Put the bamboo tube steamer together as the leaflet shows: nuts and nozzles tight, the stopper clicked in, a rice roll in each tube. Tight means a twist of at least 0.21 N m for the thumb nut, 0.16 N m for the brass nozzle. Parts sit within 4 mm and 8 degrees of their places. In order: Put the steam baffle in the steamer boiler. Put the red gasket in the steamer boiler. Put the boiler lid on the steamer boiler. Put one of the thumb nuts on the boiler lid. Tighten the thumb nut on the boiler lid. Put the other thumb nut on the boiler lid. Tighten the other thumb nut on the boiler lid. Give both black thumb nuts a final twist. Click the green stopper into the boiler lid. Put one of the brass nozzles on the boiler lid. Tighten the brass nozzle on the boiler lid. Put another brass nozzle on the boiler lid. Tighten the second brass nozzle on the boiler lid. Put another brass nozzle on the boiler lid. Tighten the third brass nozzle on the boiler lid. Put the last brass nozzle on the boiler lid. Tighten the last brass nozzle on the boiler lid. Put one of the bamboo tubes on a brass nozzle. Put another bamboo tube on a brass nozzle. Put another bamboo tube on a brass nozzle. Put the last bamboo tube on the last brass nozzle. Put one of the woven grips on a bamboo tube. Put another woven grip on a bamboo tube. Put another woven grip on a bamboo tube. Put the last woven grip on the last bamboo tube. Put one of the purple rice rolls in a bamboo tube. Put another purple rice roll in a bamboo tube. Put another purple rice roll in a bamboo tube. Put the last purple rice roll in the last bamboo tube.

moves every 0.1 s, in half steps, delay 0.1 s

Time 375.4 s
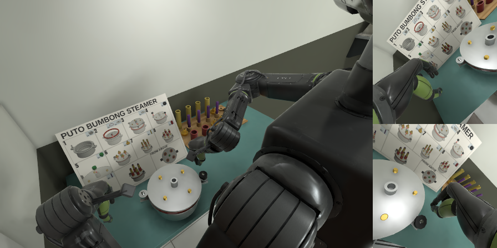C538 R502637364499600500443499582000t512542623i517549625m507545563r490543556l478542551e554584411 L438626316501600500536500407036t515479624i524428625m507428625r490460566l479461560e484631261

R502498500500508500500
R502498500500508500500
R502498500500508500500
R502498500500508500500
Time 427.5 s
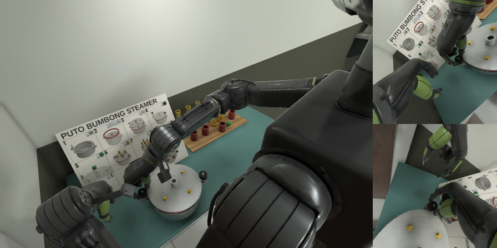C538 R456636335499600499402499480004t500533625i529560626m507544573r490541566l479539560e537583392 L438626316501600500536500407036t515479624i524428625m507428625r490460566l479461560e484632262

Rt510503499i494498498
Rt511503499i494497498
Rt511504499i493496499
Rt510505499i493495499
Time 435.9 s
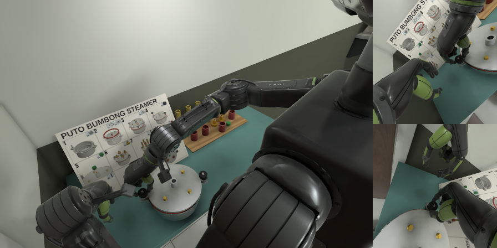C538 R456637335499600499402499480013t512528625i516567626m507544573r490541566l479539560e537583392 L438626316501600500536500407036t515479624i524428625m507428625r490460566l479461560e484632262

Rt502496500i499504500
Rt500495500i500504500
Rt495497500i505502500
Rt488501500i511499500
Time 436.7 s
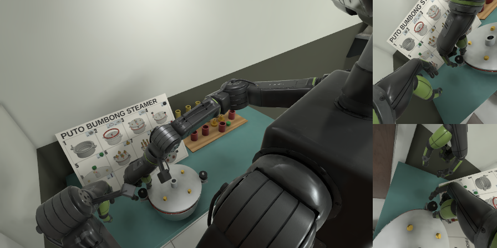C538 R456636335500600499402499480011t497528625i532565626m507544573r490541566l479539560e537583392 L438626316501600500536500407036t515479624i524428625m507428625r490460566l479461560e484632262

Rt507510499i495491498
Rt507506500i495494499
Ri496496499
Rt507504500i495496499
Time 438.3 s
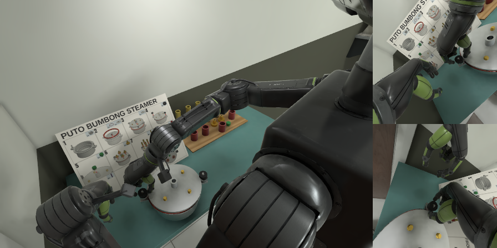C538 R456636335499600499402499480019t513523625i516571626m507544573r490541566l479539560e537583392 L438626316501600500536500407036t515479624i524428625m507428625r490460566l479461560e484632262

Rt485508500i515493500
Rt491509500i508492500
Rt499509499i501492499
Rt506509500i496491499
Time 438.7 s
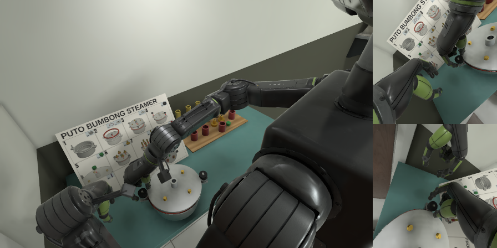C538 R456636335500600499402499480008t497530625i532563626m507544573r490541566l479539560e537583392 L438626316501600500536500407036t515479624i524428625m507428625r490460566l479461560e484632262

Rt507508499i495492498
Rt507504500i496496499
Rt507503500i496497499
Rt508502500i495497499
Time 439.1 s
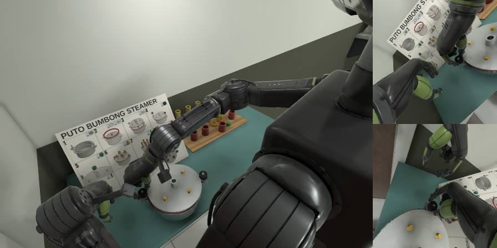C538 R456637335500600499402499480003t499534624i529560626m507544573r490541566l479539560e537583392 L438626316501600500536500407036t515479624i524428625m507428625r490460566l479461560e484632262

Rt509502499i494498498
Rt511503499i494498498
Rt512504499i493497498
Rt511505499i493496499
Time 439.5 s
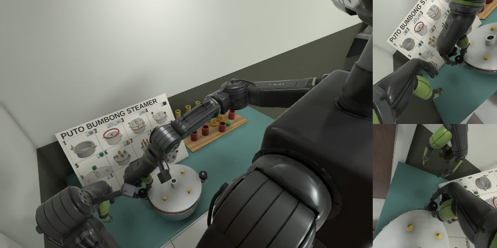C538 R456637335500600499402499480010t505529624i523564626m507544573r490541566l479539560e537583392 L438626316501600500536500407036t515479624i524428625m507428625r490460566l479461560e484632262

Rt510506499i494495499
hold
Rt504498500i498502500
Rt503495500i499504500
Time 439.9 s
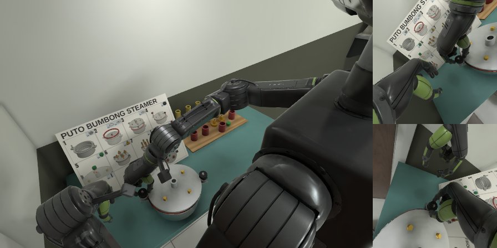C538 R456636335499600499402499480013t513527625i515567626m507544573r490541566l479539560e537583392 L438626316501600500536500407036t515479624i524428625m507428625r490460566l479461560e484632262

Rt500496500i500504500
Rt494498500i506502500
Rt487503500i513498500
Rt484507500i515494500
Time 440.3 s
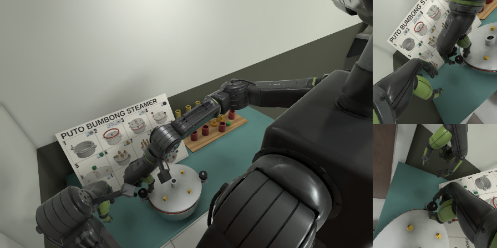C538 R456636335500600499402499480019t511523625i519571626m507544573r490541566l479539560e537583392 L438626316501600500536500407036t515479624i524428625m507428625r490460566l479461560e484632262

Rt488509499i511492499
Rt496509499i504492499
Rt503509500i498492499
Rt506508500i495492499
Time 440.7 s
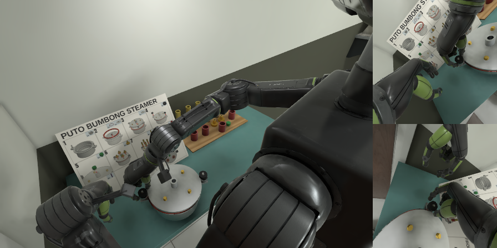C538 R456636335500600499402499480005t497532624i532562625m507544573r490541566l479539560e537583392 L438626316501600500536500407036t515479624i524428625m507428625r490460566l479461560e484632262

Rt507505500
Rt507504500i496496499
Rt508503500i495497499
Rt509503499i494497498
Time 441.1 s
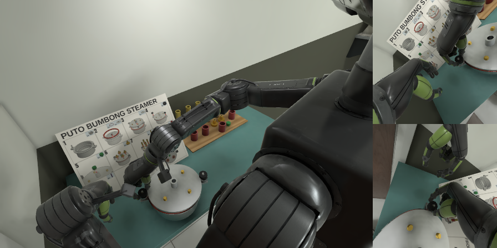C538 R456636335499600499402499480005t500533625i529561626m507544573r490541566l479539560e537583392 L438626316501600500536500407036t515479624i524428625m507428625r490460566l479461560e484632262

Rt511503499i494497498
Rt511504499i493497498
Rt511505498i493496498
Rt510506498i493495498
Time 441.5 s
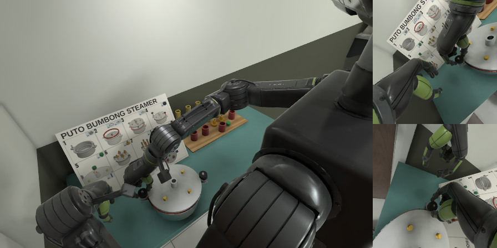C538 R456637335499600499402499480011t507528625i521565626m507544573r490541566l479539560e537583392 L438626316501600500536500407036t515479624i524428625m507428625r490460566l479461560e484632262

Rt508507498
Rt504499500i497501500
Rt502496500i499504500
Rt501496500i500505500
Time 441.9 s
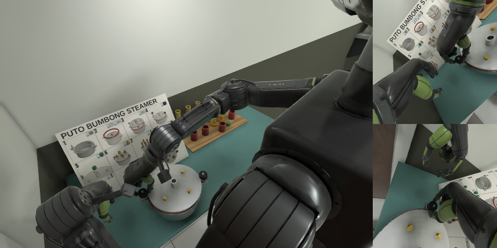C538 R456637335499600499402499480014t513526625i515567626m507544573r490541566l479539560e537583392 L438626316501600500536500407036t515479624i524428625m507428625r490460566l479461560e484632262

Rt497497500i504503500
Rt489501500i510499500
Rt485505500i515494500
Rt486508500i514492500
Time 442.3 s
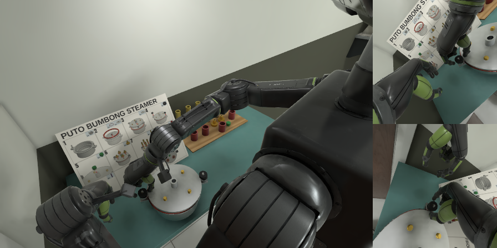C538 R456636335500600499402499480018t507524625i522570626m507544573r490541566l479539560e537583392 L438626316501600500536500407036t515479624i524428625m507428625r490460566l479461560e484632262

Rt493509500i507492500
Rt500509499i499492499
Rt506509500i495492499
Rt507506500i495494499
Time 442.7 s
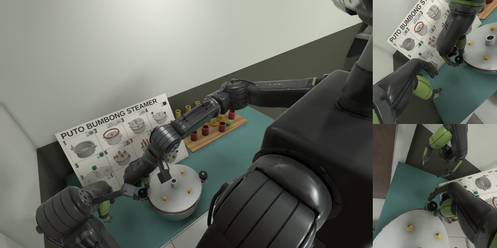C538 R456636335500600499402499480003t498534625i531560625m507544573r490541566l479539560e537583392 L438626316501600500536500407036t515479624i524428625m507428625r490460566l479461560e484632262

Rt507504500
Ri497496499
Rt508503500i496497499
Rt508503499i495497498
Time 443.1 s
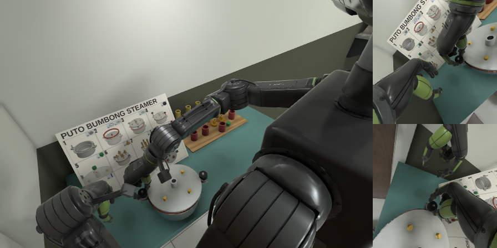C538 R456636335499600499402499480004t500533625i528560626m507544573r490541566l479539560e537583392 L438626316501600500536500407036t515479624i524428625m507428625r490460566l479461560e484632262

Rt509503499i494498498
Rt509503499i494497498
R504498500t510504499i495496498
Rt509505499i496496499
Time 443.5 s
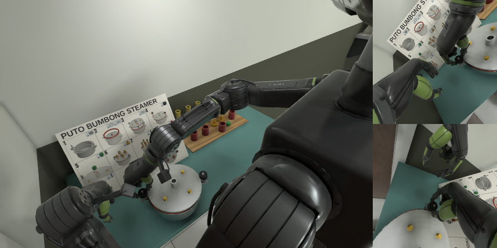C538 R456637335499600499402499480010t505529624i523564626m507544573r490541566l479539560e537583392 L438626316501600500536500407036t515479624i524428625m507428625r490460566l479461560e484632262

Rt504499500i497501500
Rt502497500i499503500
Rt500496500i500505500
Rt498497500i502503500
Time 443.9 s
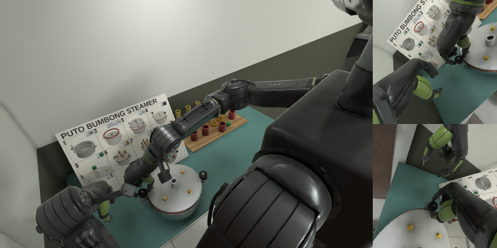C538 R456637335499600499402499480015t509526625i520568626m507544573r490541566l479539560e537583392 L438626316501600500536500407036t515479624i524428625m507428625r490460566l479461560e484632262

Rt494500500i506500500
Rt490504500i510496500
Rt490507500i511493500
Rt494507500i507493500
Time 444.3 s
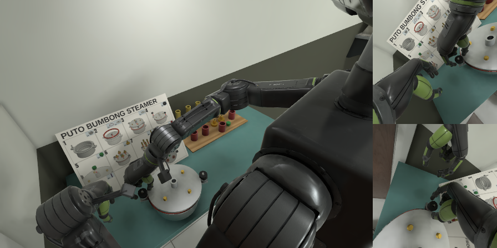C538 R456637335500600499402499480014t501526625i528568626m507544573r490541566l479539560e537583392 L438626316501600500536500407036t515479624i524428625m507428625r490460566l479461560e484632262

Rt500507500i501493499
Rt505508500i496492499
Rt506508499i494492498
Rt506505500i496495499
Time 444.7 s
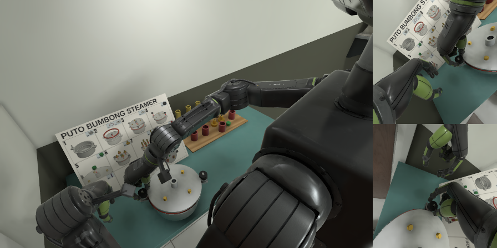C538 R456637335500600499402499480003t499534625i530559626m507544573r490541566l479539560e537583392 L438626316501600500536500407036t515479624i524428625m507428625r490460566l479461560e484632262

Rt506504500i497496499
Ri497496499
Rt506504500
Rt506504500i497496499
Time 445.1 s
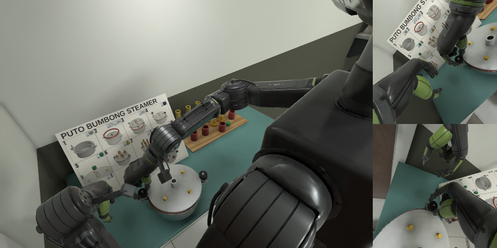C538 R456637335499600499402499480004t500533625i528560626m507544573r490541566l479539560e537583392 L438626316501600500536500407036t515479624i524428625m507428625r490460566l479461560e484632262

hold
Rt506504500i497496499
Ri497496498
hold
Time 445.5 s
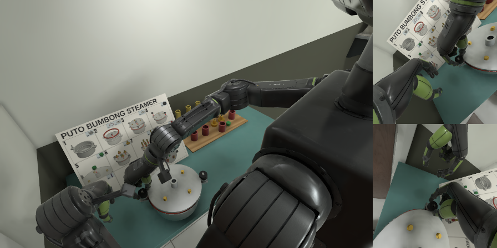C538 R456637335499600499402499480005t501532625i527561626m507544573r490541566l479539560e537583392 L438626316501600500536500407036t515479624i524428625m507428625r490460566l479461560e484632262

Rt500499500i501502500
Rt498497500i503504500
Rt497497500i503504500
Ri503502500
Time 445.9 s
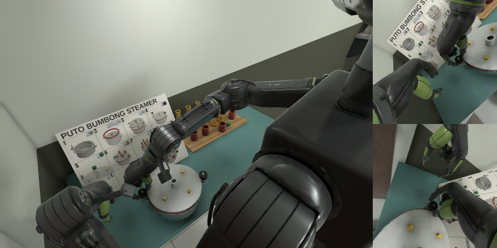C538 R456637335500600499402499480009t500530625i529564626m507544573r490541566l479539560e537583392 L438626316501600500536500407036t515479624i524428625m507428625r490460566l479461560e484632262

Rt497501500i503499500
Rt497503500i503498500
Ri502498500
Rt501504500i499496500
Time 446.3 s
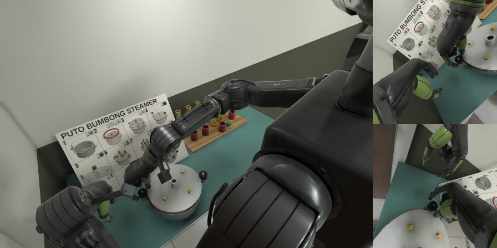C538 R456637335500600499402499480009t496530625i532564626m507544573r490541566l479539560e537583392 L438626316501600500536500407036t515479624i524428625m507428625r490460566l479461560e484632262

Rt504506500i496494499
Rt507508500i495492499
Rt508505500i496494499
hold
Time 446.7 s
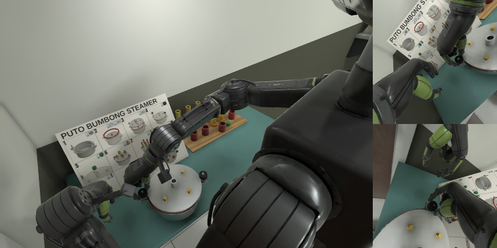C538 R456637335500600499402499480003t499534625i530560626m507544573r490541566l479539560e537583392 L438626316501600500536500407036t515479624i524428625m507428625r490460566l479461560e484632262

Rt506504500
Ri497495498
hold
hold
hold
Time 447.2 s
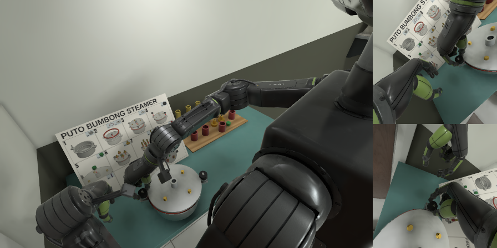C538 R456637335499600499402499480004t500533625i529560626m507544573r490541566l479539560e537583392 L438626316501600500536500407036t515479624i524428625m507428625r490460566l479461560e484632262

Ri497495499
hold
Rt504506499
Rt502503500i500497499
Rt498499500i503501499
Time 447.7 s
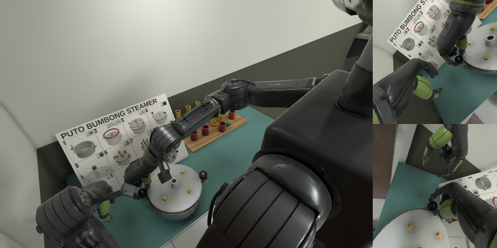C538 R456637335500600499402499480004t500533624i528561626m507544573r490541566l479539560e537583392 L438626316501600500536500407036t515479624i524428625m507428625r490460566l479461560e484632262

Rt498497500i504503499
Rt501495500i500506500
Rt507492500i493508500
Rt513492500i486507500
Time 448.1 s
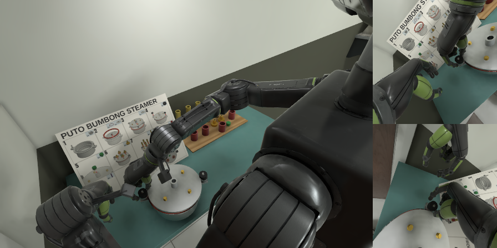C538 R456637335500600499402499480010t499530625i531565626m507544573r490541566l479539560e537583392 L438626316501600500536500407036t515479624i524428625m507428625r490460566l479461560e484632262

Rt515494500i486505500
Rt498501500i502499500
Rt501500500i501500500m499500501
Rt504499500i497500500
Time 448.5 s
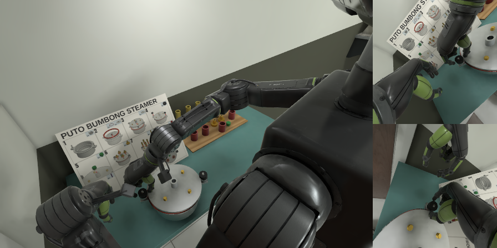C538 R456637335500600499402499480018t508524625i521570626m507544573r490541566l479539560e537583392 L438626316501600500536500407036t515479624i524428625m507428625r490460566l479461560e484632262

Ri494501500
R502492500i496501500
R502486500t501497500i498502500
R504478500
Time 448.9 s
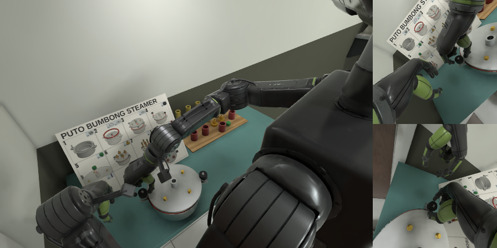C538 R456636335500600499402499480020t515523625i516571626m506544574r490541566l479539560e537583392 L438626316501600500536500407036t515479624i524428625m507428625r490460566l479461560e484632262

R504472502500498498500
R506470508502496496500t500496500i499504500
R511474516504494492500t500499500i500502500
R515484523503492486500t500493500i500507500
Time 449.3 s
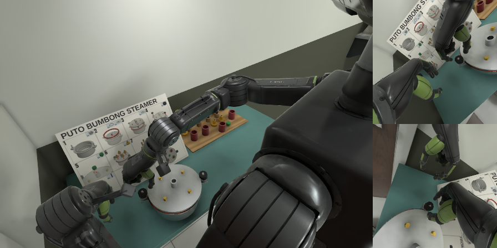C538 R457631336502600500402502478025t515519625i515574626m506544574r490541566l479539560e537580393 L438626316501600500536500407036t515479624i524428625m507428625r490460566l479461560e484632262

R515496529503490482500t500498500i500501500
R517500531505488480500t501491499i500508499
R517502531505488482500t501498499i500501499
R517502529507488482500t500490500i500510500
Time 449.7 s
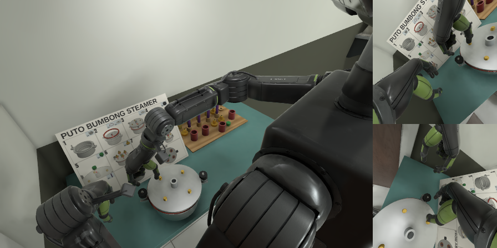C538 R460630343515599504405515471034t515513624i515580625m506544574r490541566l479539560e537577394 L438626316501600500536500407036t515479624i524428625m507428625r490460566l479461560e484632262

R517506527507488480500i500508500
R513514519505492486500
R509524512502496494500
R506520506
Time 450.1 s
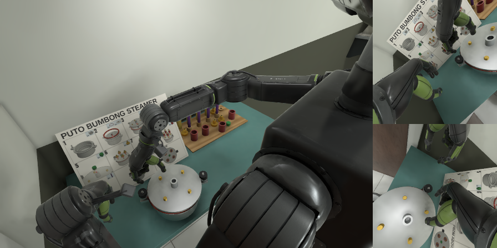C538 R463633348526596509410527466046t515506625i515588625m506544574r490541566l479539560e536576393 L438626316501600500536500407036t515479624i524428625m507428625r490460566l479461560e484632262

hold
R504500500
hold
hold
R502500500
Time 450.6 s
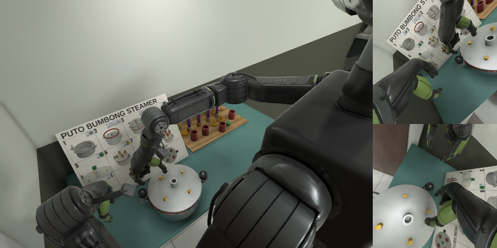C538 R464635348526596509410528465046t515505625i515589625m506544574r490541566l479539560e537578393 L438626316501600500536500407036t515479624i524428625m507428625r490460566l479461560e484632262

R502504500
R502508500
R502508500
R502508502
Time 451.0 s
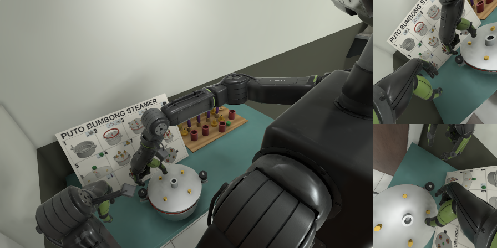C538 R463636348526596509410528465046t515505625i515589625m506544574r490541566l479539560e537578393 L438626316501600500536500407036t515479624i524428625m507428625r490460566l479461560e484632262

R502508502
R502508500
R502508498
R502506500e496496496
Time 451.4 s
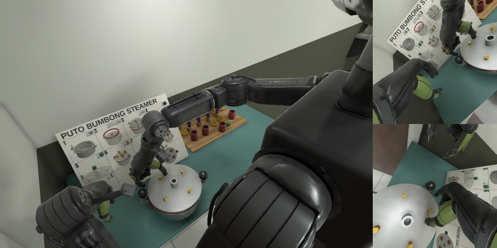C538 R463639349526596509410528465046t515505625i515589625m506544574r490541566l479539560e537580393 L438626316501600500536500407036t515479624i524428625m507428625r490460566l479461560e484632262

R502502500
R502500500
hold
hold
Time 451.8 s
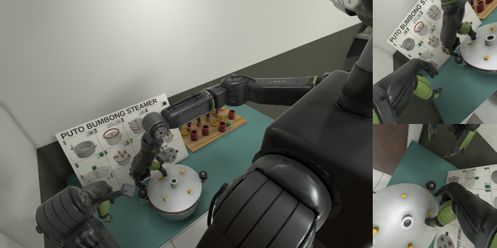C538 R463640349526596509410528465046t515505625i515589625m506544574r490541566l479539560e537579393 L438626316501600500536500407036t515479624i524428625m507428625r490460566l479461560e484632262

hold
Rt500503500i500496500
R504496500
Rt500499500i500499500
Rt500504500i500495500r500500499l500500499
Rt500500499i500497500r500499500l499500500
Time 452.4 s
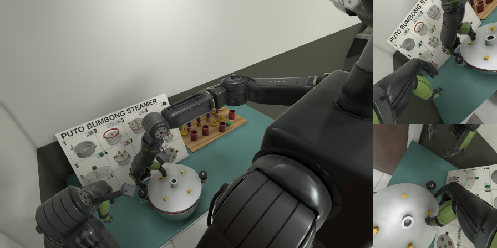C538 R463640349526596509410527465043t515506625i515586625m506544574r490541566l479539560e537579393 L438626316501600500536500407036t515479624i524428625m507428625r490460566l479461560e484632262

R504498500t500510500i500495500
R506498500t500509500i500495500
Rt500504500i500495500l501500500
Rt500499500i500498500l501500500
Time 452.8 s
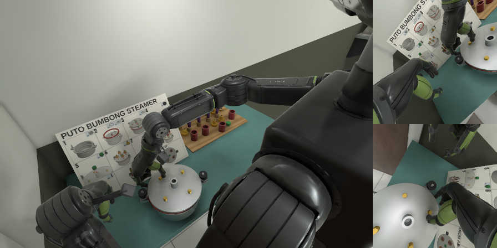C538 R463640349526596509410527465034t515514625i515580625m506544574r490540566l478539560e537579393 L438626316501600500536500407036t515479624i524428625m507428625r490460566l479461560e484632262

Rt501505499i501492499m500500499r500501499l501500499
Rt501514498i501485498m500500497r500500497l500500497
Rt501519497i502480497
Rm500500497r500500497l501500497
Rt501520497i502479497m500500497r500500497l501501498
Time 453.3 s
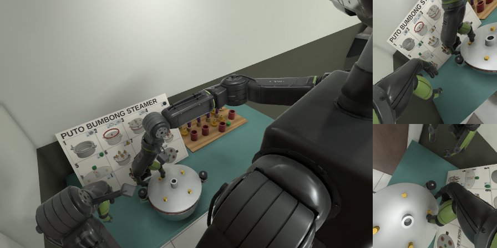C538 R463640349526596509410527465031t515515624i515577625m506544571r490540563l479539557e537579393 L438626316501600500536500407036t515479624i524428625m507428625r490460566l479461560e484632262

Rt501519497i502481497m500500497r500500497l501501498
Rt501517497i503483497m500500497r500500497l500500498
Rt500502500i501499500m500500503r500500502l500499502
Rt500503500i501499500m500500506
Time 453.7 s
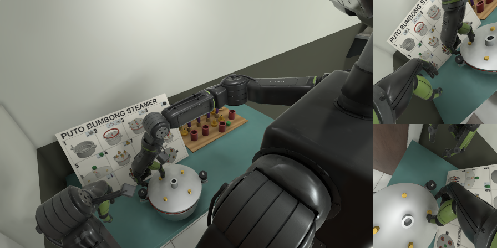C538 R463640349526596509410527465031t515515624i515577625m506544568r490540560l479540554e537579393 L438626316501600500536500407036t515479624i524428625m507428625r490460566l479461560e484632262

R504498500r500500503
Rt500505500r500500502l500500502
Ri501496500r500500502
Rt501506500i501495500r500500502l500500502
hold
Rt501504500i501497500
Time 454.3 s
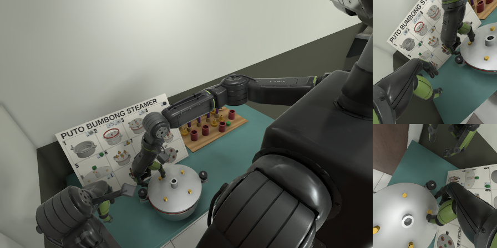C538 R463640349526596509410527465032t515515625i515579626m506544574r490540565l479539559e537579393 L438626316501600500536500407036t515479624i524428625m507428625r490460566l479461560e484632262

Rt500509499i501492499m500500499r500501500
Rt501517497i502484497m500500497r500500498l500500498
Rt501525495i502476495r500500497
Rm500500497r500500497l501500497
Rt502525494i503477495m500500497r500500497l501501497
Rt502525495m500500497r500500497
